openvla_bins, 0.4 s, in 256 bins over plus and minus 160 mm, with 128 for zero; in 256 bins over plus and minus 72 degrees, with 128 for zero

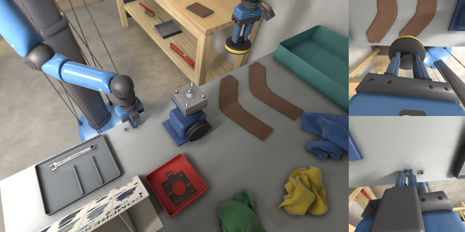R -168 30 837, 1 57 82, -81 49 -33, 12. L 264 -315 804, 0 57 82, -93 31 -21, 36. Base. Camera 1589, 0 -57 -82

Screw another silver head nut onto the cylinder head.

165 101 74 127 89 73 0 128 128 128 128 128 128 0 128 128 128
